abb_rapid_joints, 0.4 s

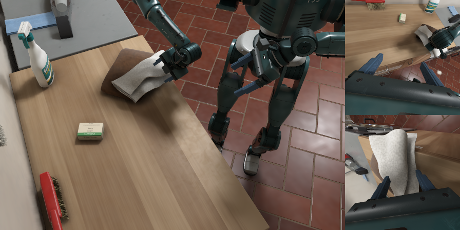R joints 84 71 -108 128 66 -109 85, 286 -396 66, -20 -57 -80, 36 71 -60, 69. L joints 111 23 -100 109 -84 39 -163, 423 -100 266, 21 -67 -71, -95 -31 0, 101. Torso joints 449. Camera 1099 -91 940, -57 -18 -80, -32 95 2
T_ROB_R: MoveAbsJ [84.1,70.7,-108.2,128.3,66.4,-109.3,85.5], vmax, fine, tool0;
T_ROB_R: g_MoveTo 69.4;
T_ROB_L: MoveAbsJ [111.2,23.2,-100.2,109.4,-84.3,38.6,-162.5], vmax, fine, tool0;
T_ROB_L: g_MoveTo 100.9;
Set_torso [449.5];

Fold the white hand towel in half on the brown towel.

T_ROB_R: MoveAbsJ [82.3,72.1,-109.4,127.6,63.5,-107.0,84.5], vmax, fine, tool0;
T_ROB_R: g_MoveTo 61.0;
